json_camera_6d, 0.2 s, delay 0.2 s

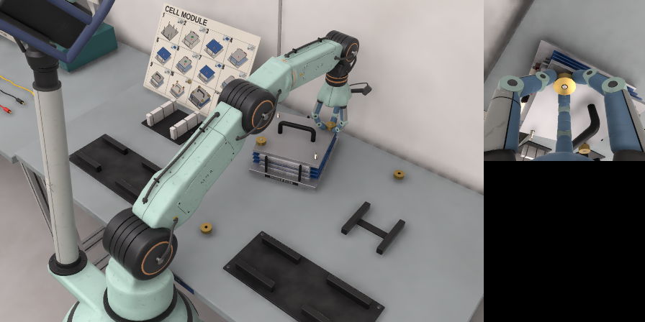R 260 -106 1464, 2 75 66, -45 60 -66, 25, tips 0 -20 146, 16 11 147, -19 10 147. Base. Camera 991, -2 -75 -66
{"arm": {"position": [0.260, -0.106, 1.464], "rotation": [0.893, 0.281, -0.351, -0.449, 0.600, -0.662], "gripper": 0.025, "thumb": [0.000, -0.020, 0.146], "index": [0.016, 0.011, 0.147], "middle": [-0.019, 0.010, 0.147]}, "base": [0.000, 0.000, 0.000]}

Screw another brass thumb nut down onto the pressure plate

{"arm": {"position": [0.260, -0.106, 1.464], "rotation": [0.927, -0.265, 0.264, 0.373, 0.608, -0.701], "gripper": 0.042, "thumb": [0.000, -0.028, 0.146], "index": [0.026, 0.015, 0.146], "middle": [-0.025, 0.015, 0.146]}, "base": [0.000, 0.000, 0.000]}
